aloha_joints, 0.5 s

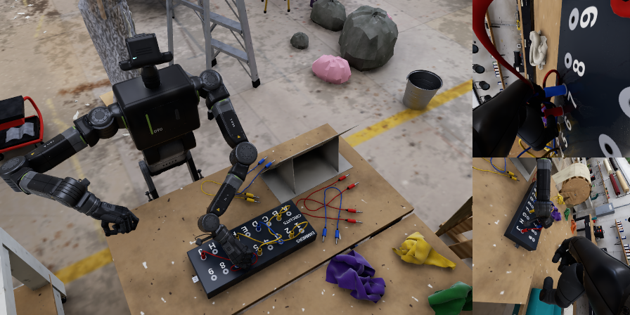R joints 73 78 -56 115 101 -64 -48, 432 -302 335, 41 -11 -90, 26 97 0, 17, tips 17 24 106, 17 69 107, 6 43 74, -10 40 66, -22 39 59. L joints 61 3 -84 60 4 -82 38, 604 79 76, 20 71 -68, -97 25 -2, 3, tips 15 -34 106, 18 -58 109, 7 -45 63, -10 -43 56, -22 -42 50. Torso joints 380. Base. Camera 1092 -207 1365, -57 28 -77, 47 88 -3
[1.065, 0.055, -1.474, 1.051, 0.074, -1.432, 0.666, 0.03, 0.015, -0.034, 0.106, 0.018, -0.058, 0.109, 0.007, -0.045, 0.063, -0.010, -0.043, 0.056, -0.022, -0.042, 0.050, 1.280, 1.353, -0.986, 1.999, 1.764, -1.115, -0.833, 0.18, 0.017, 0.024, 0.106, 0.017, 0.069, 0.107, 0.006, 0.043, 0.074, -0.010, 0.040, 0.066, -0.022, 0.039, 0.059, 0.380, 0.000, 0.000, 0.000]

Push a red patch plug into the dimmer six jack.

[1.084, 0.043, -1.460, 1.078, 0.093, -1.478, 0.638, 0.16, 0.017, -0.026, 0.107, 0.017, -0.070, 0.107, 0.007, -0.045, 0.071, -0.010, -0.040, 0.064, -0.022, -0.039, 0.057, 1.281, 1.353, -0.985, 1.999, 1.765, -1.115, -0.833, 0.18, 0.018, 0.025, 0.106, 0.016, 0.069, 0.108, 0.006, 0.044, 0.075, -0.010, 0.040, 0.065, -0.021, 0.039, 0.059, 0.380, 0.000, 0.000, 0.000]
